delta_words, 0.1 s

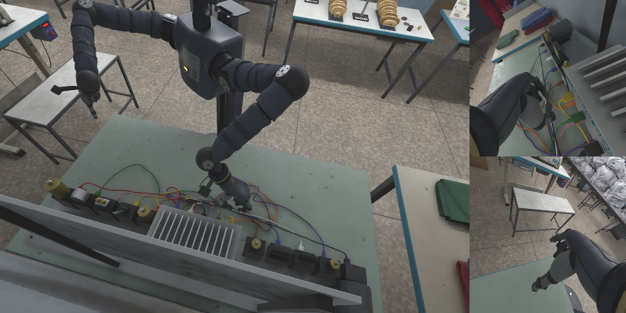R -595 720 735, -13 99 -9, -58 0 81, 72, tips 15 -13 123, 15 105 124, 6 44 74, -10 40 66, -21 39 59. L 40 732 284, -5 97 -25, -98 0 20, 6, tips 18 -31 106, 18 -62 108, 6 -43 74, -10 -41 66, -21 -40 59. Base. Camera 862, 4 82 57, 100 -5 0

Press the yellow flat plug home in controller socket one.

R close 1t500500500m500500500r500500500l500500499 L left 1 down 3 near 5 close 1t500500500i500500500m500500500r500500500l500500500 B500500500
